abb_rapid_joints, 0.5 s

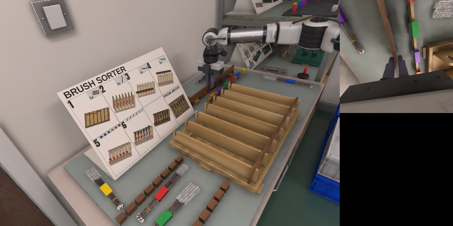R joints 34 92 -95 57 -85 87 -68, 903 -70 849, 0 0 -100, -100 0 0, 11. Torso joints 599. Base. Camera 455 673 1308, 58 -57 -58, -75 -65 -10
MoveAbsJ [34.4,92.2,-95.3,57.0,-85.4,86.7,-67.6], vmax, fine, tool0;
g_MoveTo 11.4;
Set_torso [599.3];
Set_base [0.0,0.0,0.0];

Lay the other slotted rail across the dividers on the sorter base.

MoveAbsJ [34.5,93.2,-94.8,57.1,-84.9,87.7,-67.6], vmax, fine, tool0;
g_MoveTo 0.1;
